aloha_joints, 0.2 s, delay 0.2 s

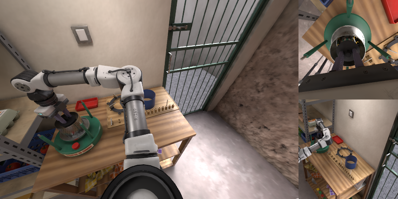R joints 5 108 -89 94 107 -90 15, 628 362 195, 1 -1 -100, 96 -28 1, 28. Torso joints 619. Base. Camera 252 -13 616, 72 -12 -68, -16 -99 0
[0.091, 1.881, -1.557, 1.641, 1.869, -1.569, 0.259, 0.25, 0.619, 0.000, 0.000, 0.000]

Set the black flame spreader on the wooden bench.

[0.091, 1.881, -1.557, 1.641, 1.869, -1.569, 0.259, 0.00, 0.619, 0.000, 0.000, 0.000]
